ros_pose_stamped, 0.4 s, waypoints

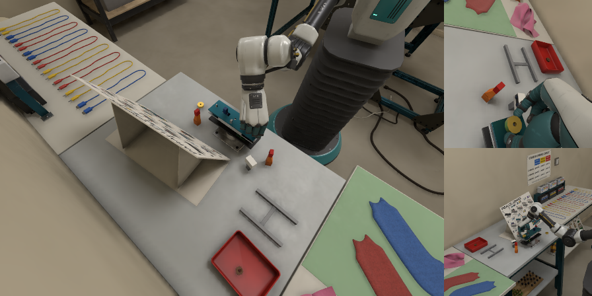R 664 -258 112, -5 3 -100, 86 51 -3, 14, tips 15 26 125, 15 67 126, 7 44 73, -10 40 65, -21 39 58. Base. Camera 1043 -207 630, -46 -20 -87, -43 90 2
pose: {position: {x: 0.6636, y: -0.2580, z: 0.1120}, orientation: {x: -0.497, y: -0.867, z: 0.002, w: 0.030}}
gripper: {position: 0.0136}
thumb: {thumb_x: 0.0151, thumb_y: 0.0265, thumb_z: 0.1247}
index: {index_x: 0.0153, index_y: 0.0667, index_z: 0.1256}
middle: {middle_x: 0.0067, middle_y: 0.0435, middle_z: 0.0733}
ring: {ring_x: -0.0099, ring_y: 0.0405, ring_z: 0.0650}
little: {little_x: -0.0212, little_y: 0.0392, little_z: 0.0584}
base: {forward: 0.0000, left: 0.0000, turn_left: 0.000}

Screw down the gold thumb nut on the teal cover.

pose: {position: {x: 0.6630, y: -0.2566, z: 0.1125}, orientation: {x: -0.525, y: -0.850, z: -0.003, w: 0.032}}
gripper: {position: 0.0000}
thumb: {thumb_x: 0.0163, thumb_y: 0.0438, thumb_z: 0.1198}
index: {index_x: 0.0172, index_y: 0.0505, index_z: 0.1207}
middle: {middle_x: 0.0067, middle_y: 0.0436, middle_z: 0.0710}
ring: {ring_x: -0.0099, ring_y: 0.0404, ring_z: 0.0638}
little: {little_x: -0.0211, little_y: 0.0390, little_z: 0.0571}
base: {forward: -0.0001, left: 0.0000, turn_left: 0.000}
